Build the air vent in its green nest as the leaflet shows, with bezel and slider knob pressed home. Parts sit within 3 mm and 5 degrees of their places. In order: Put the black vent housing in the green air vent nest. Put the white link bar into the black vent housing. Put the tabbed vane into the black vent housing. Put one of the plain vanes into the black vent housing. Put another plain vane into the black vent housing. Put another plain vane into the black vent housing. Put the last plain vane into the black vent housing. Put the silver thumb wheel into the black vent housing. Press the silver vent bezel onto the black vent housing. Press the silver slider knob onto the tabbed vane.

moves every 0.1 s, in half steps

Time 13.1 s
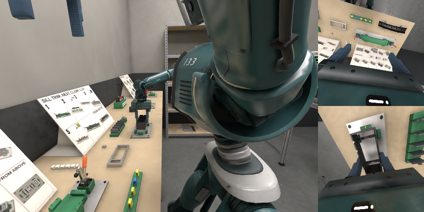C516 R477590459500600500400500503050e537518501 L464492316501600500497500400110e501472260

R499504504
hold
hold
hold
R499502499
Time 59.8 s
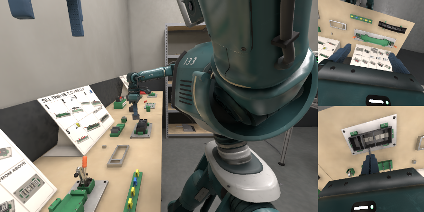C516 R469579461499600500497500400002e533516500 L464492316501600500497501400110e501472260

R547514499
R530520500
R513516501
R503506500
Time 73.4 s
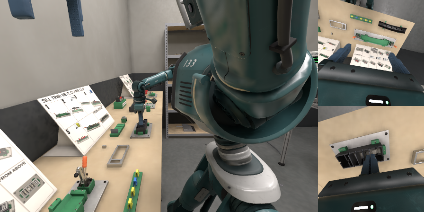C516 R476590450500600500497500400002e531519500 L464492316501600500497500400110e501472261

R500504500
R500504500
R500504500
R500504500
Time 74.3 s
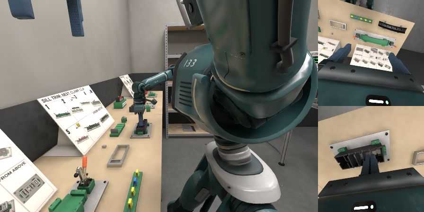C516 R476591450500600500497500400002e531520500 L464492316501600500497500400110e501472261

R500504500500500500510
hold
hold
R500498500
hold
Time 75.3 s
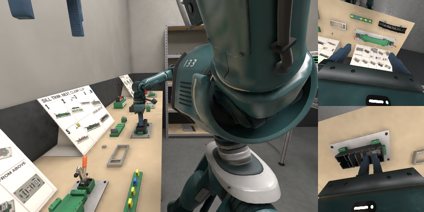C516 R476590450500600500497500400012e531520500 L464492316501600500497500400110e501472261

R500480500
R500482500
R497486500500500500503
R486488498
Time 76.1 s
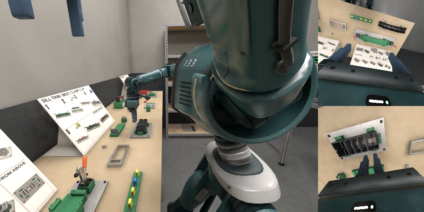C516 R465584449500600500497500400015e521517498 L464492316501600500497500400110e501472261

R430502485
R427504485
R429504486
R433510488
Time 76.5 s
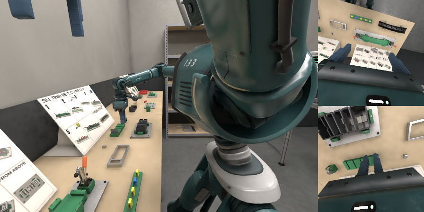C516 R448585445500600500497500400015e504517490 L464492316501600500497500400110e501472261

R437518492
R450522495
R467524500
R484522499
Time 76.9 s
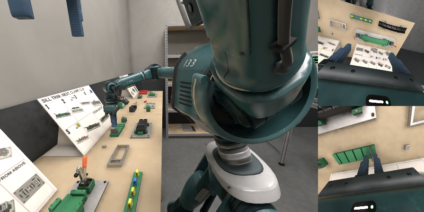C516 R439590444500600500497500400015e499518487 L464492316501600500497500400110e501472261

R497520500
R499518501
R499518501
R500512500
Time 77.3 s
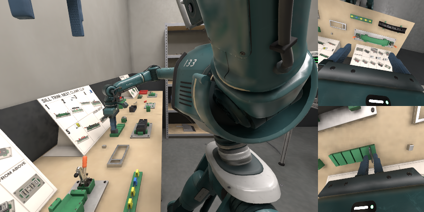C516 R438594444500600500497500400015e498520486 L464492316501600500497500400110e501472261

hold
hold
R501502499501502501496
hold
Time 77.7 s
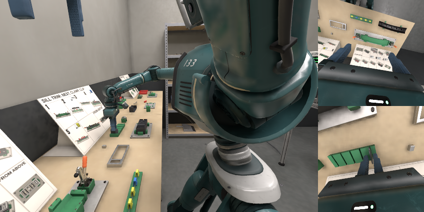C516 R438595444499600500497500400011e498520486 L464492316501600500497500400110e501472261

R501502499500500500497
R500500500
R500500500500500500497
hold
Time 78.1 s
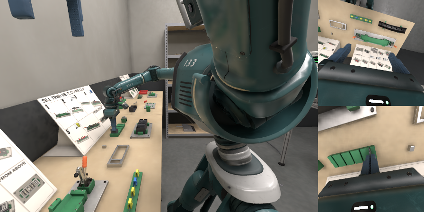C516 R438595444499600500497500400003e498520486 L464492316501600500497500400110e501472261

hold
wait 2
R500494500
R500488500
R500482500e501488501
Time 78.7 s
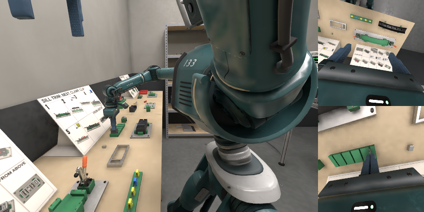C516 R438593444499600500497500400002e498520486 L464492316501600500497500400110e501472261

R500478500e503486503
R500482500e500492503
R500486500e504494501
R506480500
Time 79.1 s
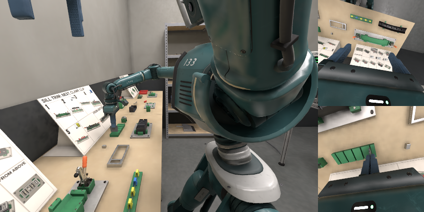C516 R438589444499600500497500400002e499517486 L464492316501600500497500400110e501472260

R514472502
R526466502
R540464501
R552470502
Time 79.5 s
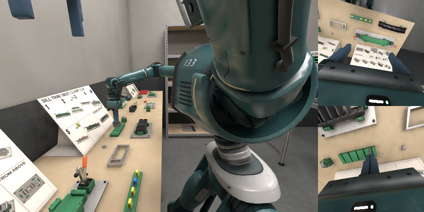C516 R444582444499600500497500400002e503515490 L464492316501600500497500400110e501472261

R561482504
R563488506
R564490507499500499500
R564494504
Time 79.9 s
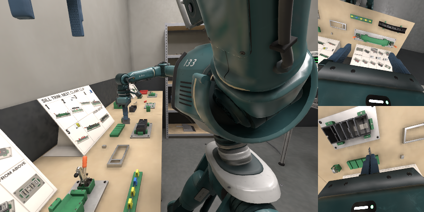C516 R458579445499600500497500400002e514515495 L464492316501600500497501400110e501472260

R567498501
R565502500
R561508499
R545516498
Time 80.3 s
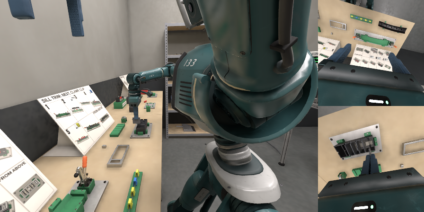C516 R472579446499600500496500400002e525517499 L464492316501600500497501400110e501472260

R528522499
R513516498
hold
R500500500
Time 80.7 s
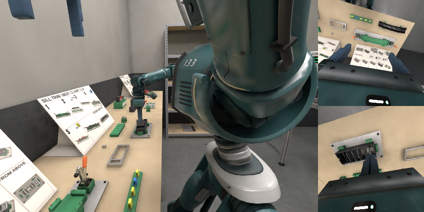C516 R476582445499600500497500400002e528518499 L464492316501600500497500400110e501472260

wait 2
R501500501
hold
R501502501
R501504501
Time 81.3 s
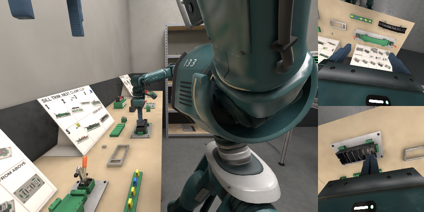C516 R476583446499600500497500400002e528518499 L464492316501600500497500400110e501472260

R500504500
R500504500
hold
R500504500
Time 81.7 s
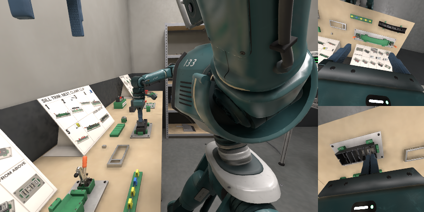C516 R476583446499600500497500400002e528518499 L464492316501600500497500400110e501472260

hold
R500504500
R500506500
R500508500
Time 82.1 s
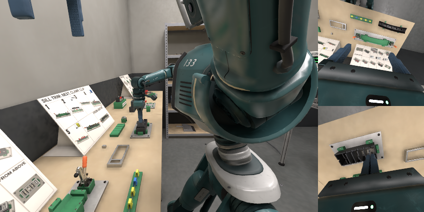C516 R476584446499600500497500400002e528518499 L464492316501600500497500400110e501472260

R500510500
R500510500
R500510500
R500510500
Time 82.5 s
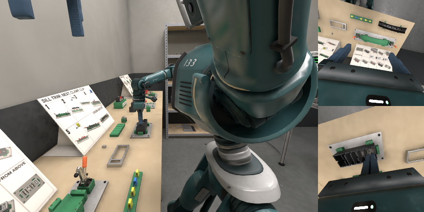C516 R476587446499600500497500400002e528519499 L464492316501600500497500400110e501472260

R499508501
R499508501
R500510500
R501510499
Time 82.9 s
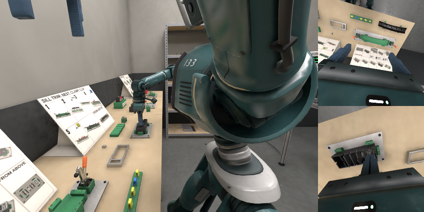C516 R476589446499600500497500400002e527519499 L464492316501600500497500400110e501472260

R500506500
R500504500
hold
R500504500
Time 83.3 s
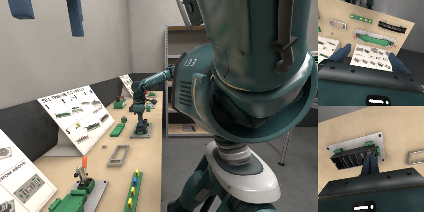C516 R476590446499600500496500400002e527519499 L464492316501600500497500400110e501472260

hold
R500504500
hold
R500504500
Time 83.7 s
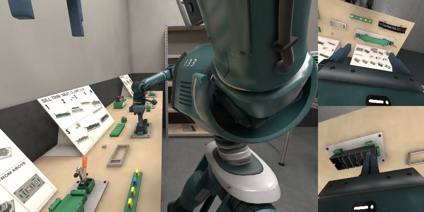C516 R476591446499600500497500400002e527519499 L464492316501600500497500400110e501472260

R500504500
R500504500
hold
hold
R500502500500500500507
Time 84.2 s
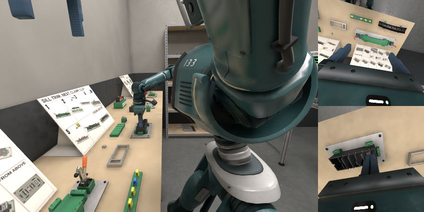C516 R476591446499600500497500400002e527520499 L464492316501600500497500400110e501472260

hold
hold
hold
hold
hold
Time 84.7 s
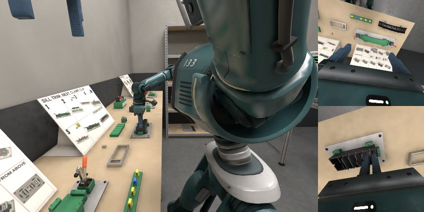C516 R476591446499600500497500400008e527520499 L464492316501600500497500400110e501472260

R500494500
R500486500
R500480500
R501476501
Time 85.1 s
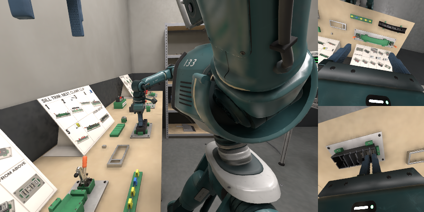C516 R476588446499600500497500400008e528519499 L464492316501600500497500400110e501472260

R501478501
R497484503501500499518
R491484510
R481482521
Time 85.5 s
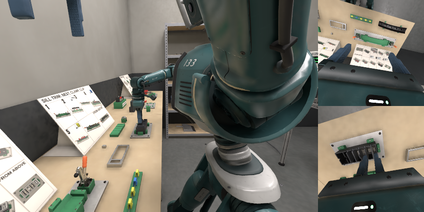C516 R475584447500600500497500400023e528518499 L464492316501600500497500400110e501472260

R471480538499500501500
R461480551499500504500
R457488559501500511500
R458498561501500514500
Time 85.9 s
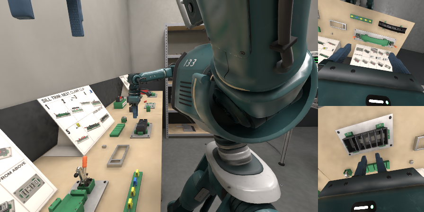C516 R466581459494600500497499400026e531518500 L464492316501600500497500400110e501472260

R458504564501500514500
R456504566502500515500
R458504564502500515500
R459504563501500517500
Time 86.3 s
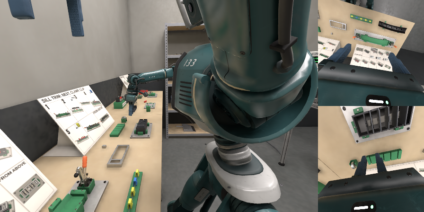C516 R457581473483599500497500400026e535519500 L464492316501600500497500400110e501472260

R459504563501500517500
R459504566502500515500
R459502566502500515500
R459506563501500514500
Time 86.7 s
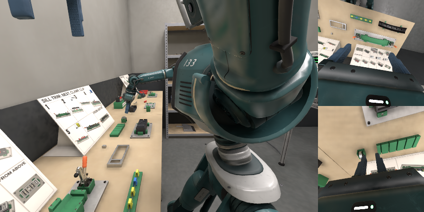C516 R448582487472596501497500400026e537519501 L464492316501600500497500400110e501472260

R463524553500500508500
R468544544e470498497 Le499500501
R476542532
R481528524
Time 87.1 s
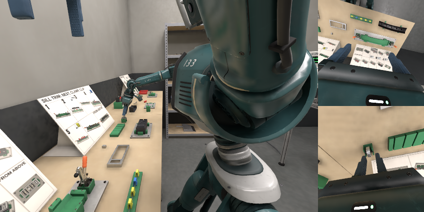C516 R441590496470595501497500400026e531519500 L464492316501600500497500400110e501472261

R492516512
hold
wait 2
R500504500499500501496
R501508501
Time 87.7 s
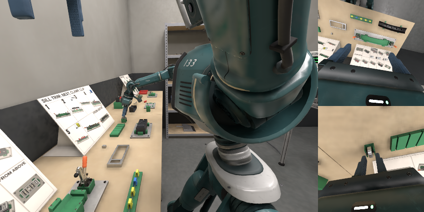C516 R440591497469595501497500400023e530519500 L464492316501600500497500400110e501472261

R501514501
R500516500
R500514500
R500510500
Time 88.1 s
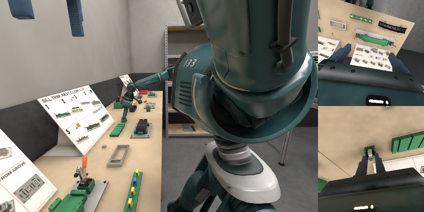C516 R440595497469595500497499400022e529520500 L464492316501600500497500400110e501472261

hold
hold
hold
R500502500500500500496
hold
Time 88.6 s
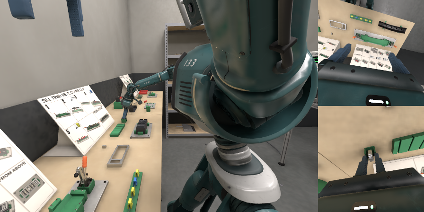C516 R440595497469595500497499400020e529520500 L464492316501600500497500400110e501472261

R501502499500500500496
R501500499500500500496
R500500500500500500496
R500500500500500500496
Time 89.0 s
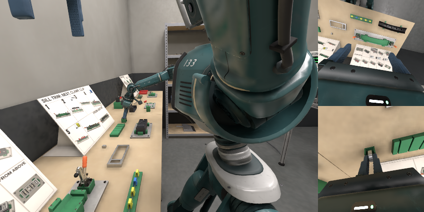C516 R441595497469595500497499400012e529520500 L464492316501600500497500400110e501472261

R500500500500500500497
R500500500500500500497
hold
R500500500500500500497
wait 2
R500496500
R500492500
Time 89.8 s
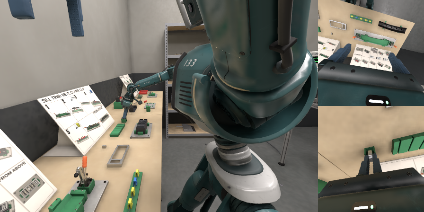C516 R441595497469595500497499400011e529520500 L464492316501600500497500400110e501472261

R500486500
R500484500
R500486500
R500488500
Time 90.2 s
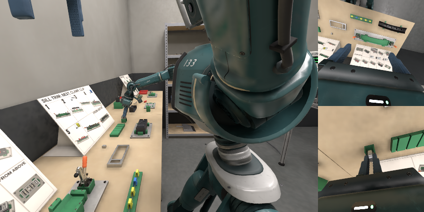C516 R441592497469595500497499400011e530519500 L464492316501600500497500400110e501472261

R504482498
R510476495
R517466491
R522458485
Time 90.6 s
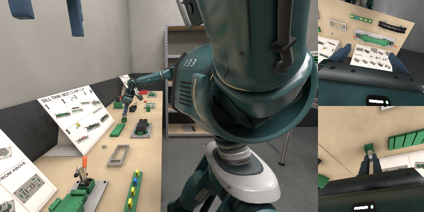C516 R443587496469595500497500400011e533519500 L464492316501600500497500400110e501472261

R533468476
R544484470
R547490467
R548490465
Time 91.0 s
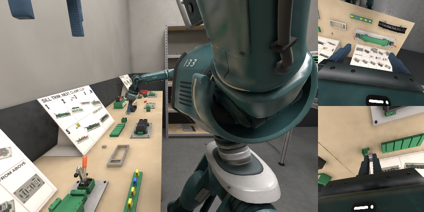C516 R451582490469595501497500400011e543519501 L464492316501600500497500400110e501472261

R548492465500500500500
R547492467
R547492467
R547494467e544508494
